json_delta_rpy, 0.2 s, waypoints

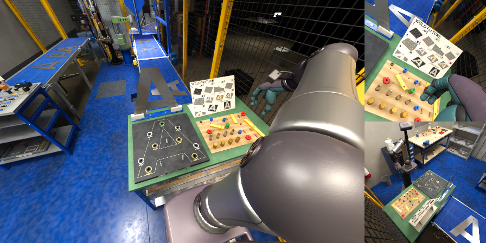R 299 -292 434, -8 0 -100, 98 -17 -7, 56, tips 15 11 124, 24 80 125, 6 84 125, -10 40 66, -21 39 60. Base. Camera 17 129 758, 66 -20 -72, -29 -96 0

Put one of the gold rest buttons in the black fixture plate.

{"arm": {"position": {"x": 62.3, "y": 38.6, "z": -10.7}, "rotation": {"roll": -1.4, "pitch": 2.9, "yaw": -9.3}, "grip": 0.44, "thumb": {"thumb_x": 0.0, "thumb_y": 7.0, "thumb_z": 0.0}, "index": {"index_x": 0.1, "index_y": -4.9, "index_z": 0.0}, "middle": {"middle_x": 0.0, "middle_y": -8.0, "middle_z": 0.0}, "ring": {"ring_x": 0.0, "ring_y": 0.0, "ring_z": -0.2}, "little": {"little_x": 0.2, "little_y": 0.0, "little_z": 0.0}}, "base": {"forward": 0.1, "left": 0.1, "turn_left": 0.0}}
